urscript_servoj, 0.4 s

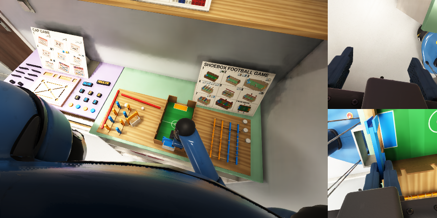R joints -42 -5 115 3 -108 -46, 315 12 155, 0 7 -100, 100 -2 0, 10. L joints 72 27 78 0 -105 -72, 242 704 180, 0 0 -100, 0 -100 0, 94. Torso joints 802. Base. Camera 93 18 909, 46 13 -88, 28 -96 0
servoj([-0.7355, -0.0830, 2.0109, 0.0534, -1.8837, -0.7975]) # right
rq_move(227) # right
servoj([1.2502, 0.4710, 1.3549, -0.0002, -1.8263, -1.2502]) # left
rq_move(0) # left
set_torso([0.802])
set_base([0.000, 0.000, 0.0000])

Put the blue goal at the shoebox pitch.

servoj([-0.7740, -0.0511, 1.9734, 0.0028, -1.9209, -0.7757]) # right
rq_move(255) # right
servoj([1.2499, 0.4703, 1.3566, -0.0003, -1.8270, -1.2500]) # left
set_base([0.000, 0.000, 0.0002])
